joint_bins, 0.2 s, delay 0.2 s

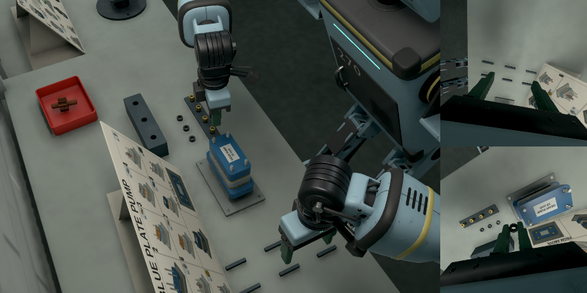R joints 123 23 -91 98 -82 92 -93, 477 -65 168, 0 -1 -100, 20 98 0, 17. L joints 120 60 -82 106 97 -102 -42, 473 324 198, 0 0 -100, 100 1 0, 78. Torso joints 430. Base. Camera 775 598 992, -26 -55 -79, -90 44 -1

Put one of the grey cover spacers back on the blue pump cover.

128 103 129 111 127 127 143 1 128 128 128 128 128 128 128 181 128 128 128 128
